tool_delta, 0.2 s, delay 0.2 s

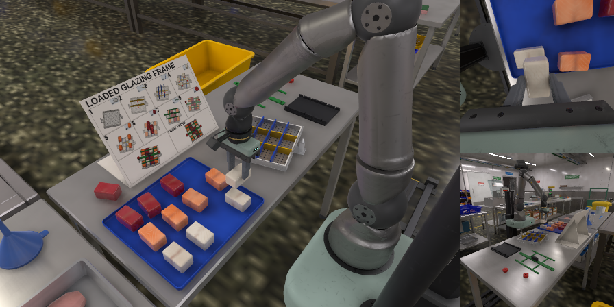R 16 630 662, 0 100 0, -75 0 67, 41. Base. Camera 749, -1 65 76, 100 1 0

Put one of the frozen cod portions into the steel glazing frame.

R418540499500499480497
